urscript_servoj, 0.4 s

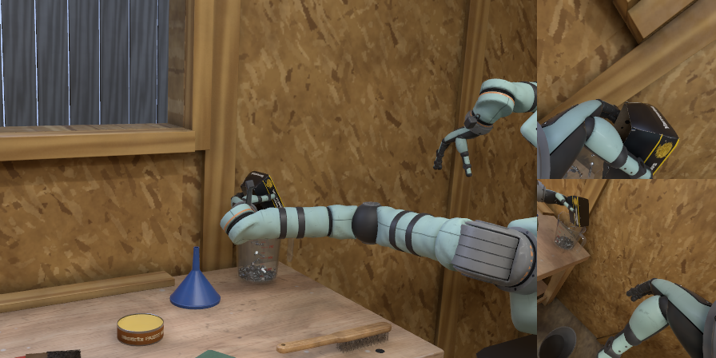R joints 151 49 -85 106 -109 106 -125, 405 10 306, 0 0 -100, 100 0 0, 81, tips 13 -10 103, 18 89 104, 3 89 105. L joints 99 18 107 70 138 128 146, 687 375 212, 33 -93 16, -94 -30 17, 66, tips 10 5 104, 17 -72 105, 3 -74 105. Torso joints 175. Camera -699 1206 568, 83 -52 -19, -52 -85 4
servoj([2.6403, 0.8633, -1.4749, 1.8585, -1.9009, 1.8439, -2.1756]) # right
rq_move(0) # right
set_thumb([0.013, -0.010, 0.103]) # right
set_index([0.018, 0.089, 0.104]) # right
set_middle([0.003, 0.089, 0.105]) # right
servoj([1.7326, 0.3118, 1.8735, 1.2254, 2.4135, 2.2385, 2.5435]) # left
rq_move(48) # left
set_thumb([0.010, 0.005, 0.104]) # left
set_index([0.017, -0.072, 0.105]) # left
set_middle([0.003, -0.074, 0.105]) # left
set_torso([0.175])

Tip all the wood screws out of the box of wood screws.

servoj([2.6370, 0.8638, -1.4751, 1.8616, -1.9019, 1.8417, -2.1726]) # right
servoj([1.7643, 0.3410, 1.9979, 1.2016, 2.3828, 2.2337, 2.5490]) # left
rq_move(95) # left
set_thumb([0.014, -0.034, 0.103]) # left
set_index([0.017, -0.048, 0.101]) # left
set_middle([0.003, -0.063, 0.103]) # left
set_torso([0.176])
